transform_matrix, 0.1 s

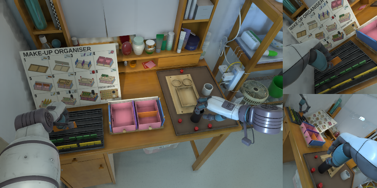R 526 -4 885, 39 8 -92, 80 47 38, 16, tips 21 40 153, 30 76 155, 6 77 154. L 721 564 843, 1 1 -100, -97 24 -1, 0, tips 22 -47 152, 30 -67 154, 6 -66 155. Base. Camera 223 442 1605, 55 -26 -79, -39 -92 4
right matrix: -0.462 0.799 0.386 0.526 0.879 0.470 0.079 -0.004 -0.118 0.376 -0.919 0.885; gripper: 0.016; thumb: 0.021 0.040 0.153; index: 0.030 0.076 0.155; middle: 0.006 0.077 0.154
left matrix: -0.236 -0.972 0.015 0.721 -0.972 0.236 0.009 0.564 -0.013 -0.012 -1.000 0.843; gripper: 0.000; thumb: 0.022 -0.047 0.152; index: 0.030 -0.067 0.154; middle: 0.006 -0.066 0.155
base: 0.000 0.000 0.000

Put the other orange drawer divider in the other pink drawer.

right matrix: -0.462 0.799 0.385 0.526 0.879 0.470 0.079 -0.004 -0.118 0.375 -0.919 0.885
left matrix: -0.240 -0.971 0.012 0.715 -0.971 0.240 0.004 0.511 -0.007 -0.010 -1.000 0.862; thumb: 0.023 -0.059 0.149; index: 0.030 -0.059 0.151; middle: 0.006 -0.061 0.153
